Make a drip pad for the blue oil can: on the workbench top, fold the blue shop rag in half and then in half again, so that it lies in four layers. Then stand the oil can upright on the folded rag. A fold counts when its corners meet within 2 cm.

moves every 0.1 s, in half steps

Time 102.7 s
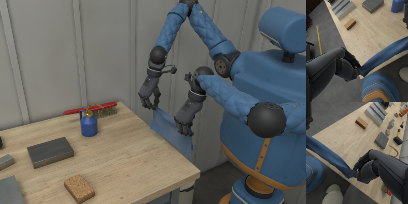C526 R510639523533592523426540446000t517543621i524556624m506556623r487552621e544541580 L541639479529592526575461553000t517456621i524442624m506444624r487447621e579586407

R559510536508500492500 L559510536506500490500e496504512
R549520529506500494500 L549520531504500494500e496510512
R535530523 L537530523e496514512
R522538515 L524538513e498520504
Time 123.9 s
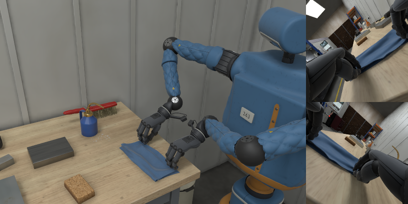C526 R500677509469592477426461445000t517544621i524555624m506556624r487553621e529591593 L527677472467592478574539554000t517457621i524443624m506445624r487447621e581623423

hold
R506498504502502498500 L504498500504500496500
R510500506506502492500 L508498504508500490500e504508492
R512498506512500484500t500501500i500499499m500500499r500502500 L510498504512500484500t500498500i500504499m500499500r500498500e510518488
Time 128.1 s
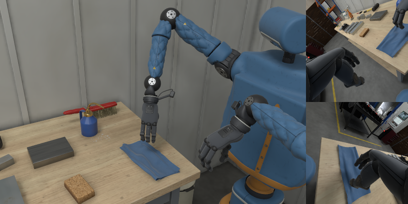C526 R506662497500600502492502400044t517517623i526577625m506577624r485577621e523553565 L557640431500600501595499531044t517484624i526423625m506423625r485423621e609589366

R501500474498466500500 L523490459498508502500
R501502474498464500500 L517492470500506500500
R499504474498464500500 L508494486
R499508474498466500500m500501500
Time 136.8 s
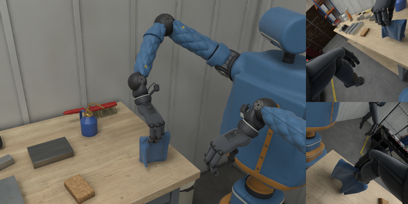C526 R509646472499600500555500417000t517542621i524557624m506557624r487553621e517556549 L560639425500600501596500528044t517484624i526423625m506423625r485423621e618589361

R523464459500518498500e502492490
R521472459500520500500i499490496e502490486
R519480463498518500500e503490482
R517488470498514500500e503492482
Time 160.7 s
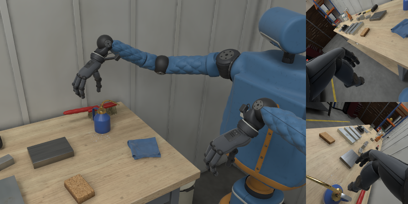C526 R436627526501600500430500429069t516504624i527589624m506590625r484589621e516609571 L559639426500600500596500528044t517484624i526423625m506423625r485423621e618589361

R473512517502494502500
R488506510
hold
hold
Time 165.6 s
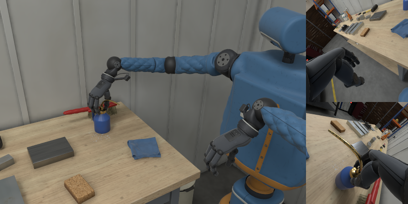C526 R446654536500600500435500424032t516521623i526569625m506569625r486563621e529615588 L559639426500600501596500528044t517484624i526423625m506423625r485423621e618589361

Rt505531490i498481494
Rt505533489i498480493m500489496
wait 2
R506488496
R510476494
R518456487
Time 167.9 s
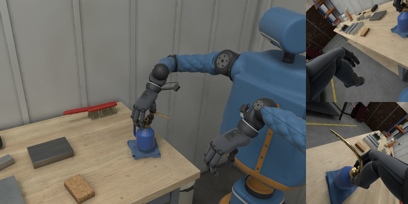C526 R499648497500600500435499424032t517521624i526569625m506569625r486563621e532614592 L559639426500600501596500528044t517484624i526423625m506423625r485423621e618589361

R510516496
R506506498
hold
hold
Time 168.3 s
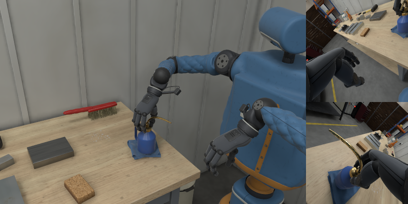C526 R500651497500600500435500424032t517521624i526569625m506569625r486563621e532615591 L559639426500600501596500528044t517484624i526423625m506423625r485423621e618589361

hold
hold
hold
R502494502502500500500
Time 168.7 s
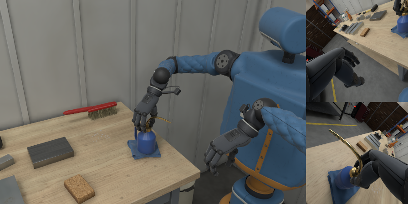C526 R500651497500600500435500424032t517521624i526569625m506569625r486563621e532615591 L559639426500600501596500528044t517484624i526423625m506423625r485423621e618589361

hold
R502496500
hold
hold
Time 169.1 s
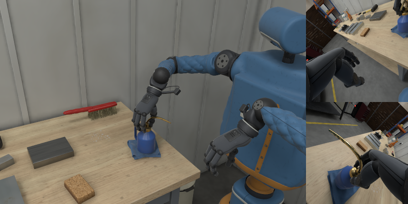C526 R500651497500600500435500424032t517521624i526569625m506569625r486563621e532615591 L559639425500600501596500528044t517484624i526423625m506423625r485423621e618589361

R504496500
R506500500498500500500
R506502500
R504502500
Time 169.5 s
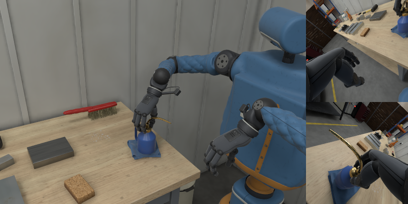C526 R500652497500600500435500424032t517521624i526569625m506569625r486563621e533615592 L559639426500600501596500528044t517484624i526423625m506423625r485423621e618589361

R502504500
R502504500
R504504500
R504506500
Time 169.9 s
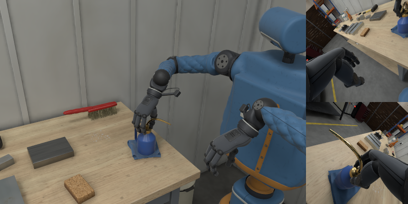C526 R500653497500600499435499424031t517521624i526569625m506569625r486563621e533615592 L560639426500600501596500528044t517484624i526423625m506423625r485423621e618589361

R502494500
R502494500500500500500
hold
hold
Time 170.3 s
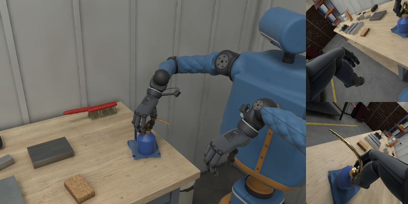C526 R500653497500600499435499424032t517521624i526569625m506569625r486563621e533615592 L559639425500600501596500528044t517484624i526423625m506423625r485423621e618589361

hold
hold
R504492500
R506488500
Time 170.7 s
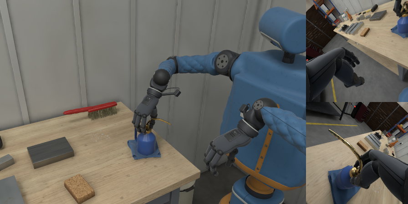C526 R500653497500600499435500424032t517521624i526569625m506569625r486563621e533615592 L559639426500600501596500528044t517484624i526423625m506423625r485423621e618589361

R510488496
R512490494
R514494492
R514498492
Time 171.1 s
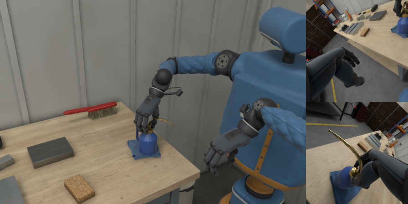C526 R502652496500600499435499424032t517521624i526569625m506569625r486563621e532616591 L559639425500600501596500528044t517484624i526423625m506423625r485423621e618589361

R510500496
R508500498
R506500500
R504500500
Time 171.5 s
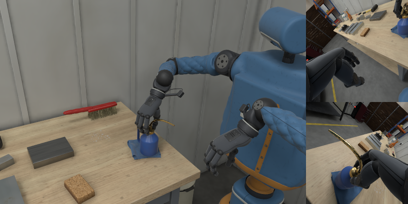C526 R503653495500600499435499424032t517521624i526569625m506569625r486563621e532617591 L559639426500600501596500528044t517484624i526423625m506423625r485423621e618589361

R502500500
hold
hold
R502496500
hold
R504496500
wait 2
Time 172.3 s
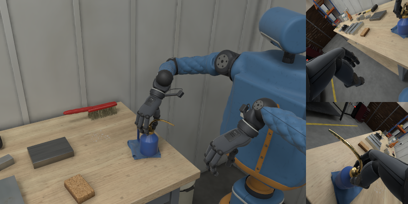C526 R503653495500600499435499424032t517521624i526569625m506569625r486563621e532617591 L560639426500600501596500528044t517484624i526423625m506423625r485423621e618589361

R502496500
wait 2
Rt503531490i498481494
Rt501515497i499491498m500494498
Rt501500500i500501500m500500501
R504498500t501499500m500501500r500501500
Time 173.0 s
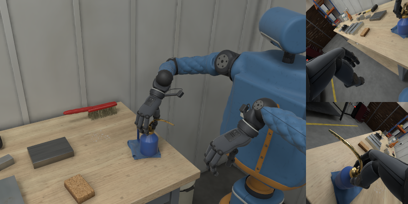C526 R503653495500600499435499424034t516520624i526570625m506570625r486563621e532617591 L559639425500600501596500528044t517484624i526423625m506423625r485423621e618589361

Rt501499500i500501500m500502500r500502500
Rt500499500i500502500m500502499r500503500
Rt500497500i500503500m500503500r500504500
Rt500493500i501508500m500508500r499510500
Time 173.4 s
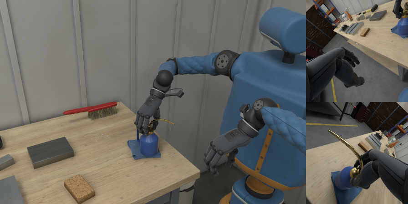C526 R503653495500600499435499424039t517518624i526573625m506573625r486566621e532617591 L560639425500600501596500528044t517484624i526423625m506423625r485423621e618589361

Rt500490500i501512500m500512500r499516500
Rt500489500i501513500m500513500r499514500
Rt500493500i501508500r499513500
hold
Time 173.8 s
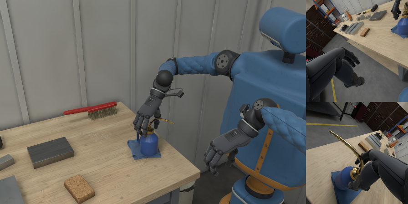C526 R503653495500600499435499424064t517507624i527587625m506587625r484583622e532617591 L560639425500600501596500528044t517484624i526423625m506423625r485423621e618589361

R502496500
R502484500
R504466500
R504442500
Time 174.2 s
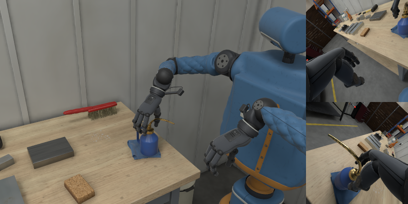C526 R503650495500600499435499424066t517505624i527587625m506588625r484587622e532616590 L559639426500600501596500528044t517484624i526423625m506423625r485423621e618589361

R504420500
R506410502
R508408506
R518412517
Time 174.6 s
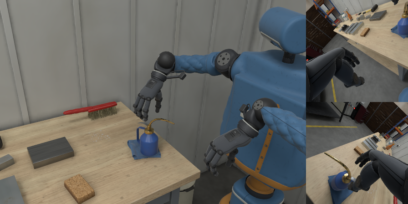C526 R504631496500600499435499424066t517505624i527587625m506588625r484587622e528612587 L559639425500600501596500528044t517484624i526423625m506423625r485423621e618589361

R531424533
R537440543
R539458545
R535474537
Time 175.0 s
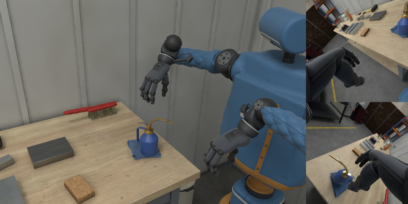C526 R511618504499600499435499424066t517505624i527587625m506588625r484587622e533600596 L560639426500600501596500528044t517484624i526423625m506423625r485423621e618589361

R529484527e572370556
R520490517e565384538
Re532448515
R502498502
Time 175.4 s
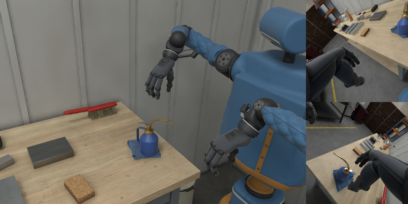C526 R515616508500600499435499424066t517505624i527587625m506588625r484587622e545578604 L560639425500600501596500528044t517484624i526423625m506423625r485423621e618589361

R500498502
hold
hold
hold
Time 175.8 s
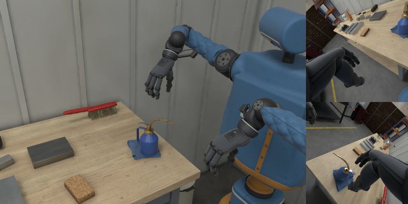C526 R515616509500600499435499424066t517505624i527587625m506588625r484587622e545578604 L559639426500600501596500528044t517484624i526423625m506423625r485423621e618589361

hold
hold
hold
hold
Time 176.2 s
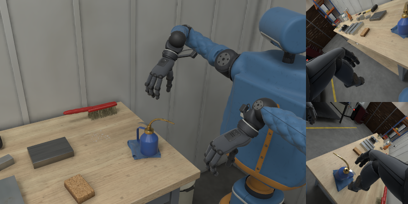C526 R514616509500600499435499424066t517505624i527587625m506588625r484587622e545578604 L559639426500600501596500528044t517484624i526423625m506423625r485423621e618589361

hold
hold
hold
hold
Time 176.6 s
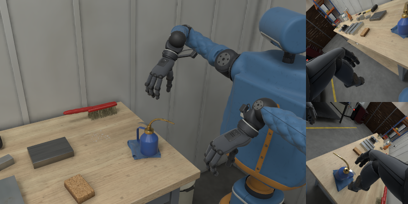C526 R515616509500600499435499424066t517505624i527587625m506588625r484587622e545578604 L559639426500600501596500528044t517484624i526423625m506423625r485423621e618589361

done
